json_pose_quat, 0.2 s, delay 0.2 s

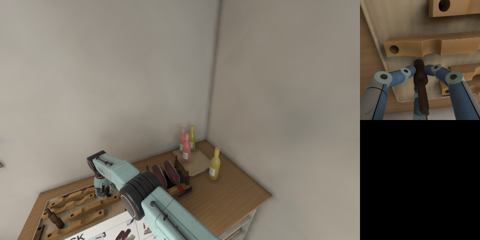R 670 318 52, 12 7 -99, 53 84 12, 19, tips 0 -17 148, 16 7 148, -16 7 149. Base. Camera 50 168 743, 80 -41 -44, -45 -89 0
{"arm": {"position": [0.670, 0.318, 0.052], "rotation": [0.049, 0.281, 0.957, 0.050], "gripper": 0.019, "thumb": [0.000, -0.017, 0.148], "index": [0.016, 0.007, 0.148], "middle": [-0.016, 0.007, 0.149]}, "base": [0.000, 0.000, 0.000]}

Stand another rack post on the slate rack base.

{"arm": {"position": [0.668, 0.313, 0.088], "rotation": [0.048, 0.281, 0.957, 0.049], "gripper": 0.004, "thumb": [0.000, -0.012, 0.146], "index": [0.001, 0.000, 0.141], "middle": [0.000, 0.002, 0.142]}}
